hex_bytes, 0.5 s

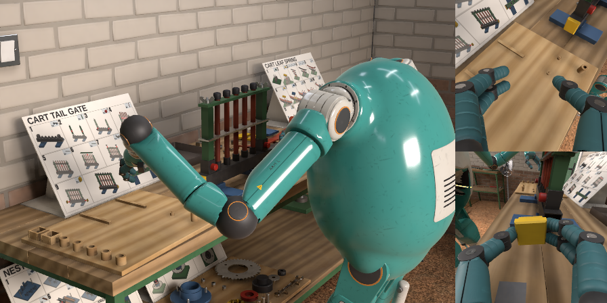R 209 597 2154, -58 13 -81, -82 -14 56, 34, tips 0 -26 145, 12 25 146, -12 26 146. L -208 522 1601, -1 68 73, 100 2 -1, 60, tips 0 39 145, 12 -38 146, -12 -38 146. Base. Camera 1523, 0 28 96, 100 1 0

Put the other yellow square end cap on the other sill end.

73A9A48587F77F7998D81800800800800800800800800800800800800800800800866800800800800800800800800800800800800
